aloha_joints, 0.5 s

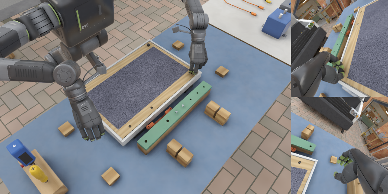R joints 127 64 -117 111 -111 68 -113, 520 -325 181, 1 0 -100, 97 -26 0, 30, tips 15 25 124, 21 69 125, 4 70 125, -13 70 121, -28 72 109. L joints 79 57 -76 99 84 -54 -4, 535 218 77, 1 0 -100, -71 70 -1, 9, tips 15 -33 124, 24 -56 125, 6 -58 125, -10 -43 56, -22 -42 51. Torso joints 224. Base. Camera 925 -498 904, -42 43 -80, 71 70 0
[1.386, 0.994, -1.329, 1.734, 1.458, -0.939, -0.078, 0.09, 0.015, -0.033, 0.124, 0.024, -0.056, 0.125, 0.006, -0.058, 0.125, -0.010, -0.043, 0.056, -0.022, -0.042, 0.051, 2.214, 1.113, -2.050, 1.944, -1.945, 1.187, -1.973, 0.31, 0.015, 0.025, 0.124, 0.021, 0.069, 0.125, 0.004, 0.070, 0.125, -0.013, 0.070, 0.121, -0.028, 0.072, 0.109, 0.224, 0.000, 0.000, 0.000]

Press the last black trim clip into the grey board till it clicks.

[1.385, 0.995, -1.328, 1.738, 1.455, -0.939, -0.075, 0.00, 0.019, -0.052, 0.118, 0.022, -0.046, 0.122, 0.006, -0.049, 0.121, -0.011, -0.042, 0.056, -0.021, -0.042, 0.051, 2.216, 1.114, -2.049, 1.946, -1.944, 1.189, -1.973, 0.31, 0.015, 0.025, 0.124, 0.021, 0.069, 0.125, 0.004, 0.069, 0.125, -0.013, 0.069, 0.121, -0.028, 0.071, 0.109, 0.224, 0.000, 0.000, 0.000]
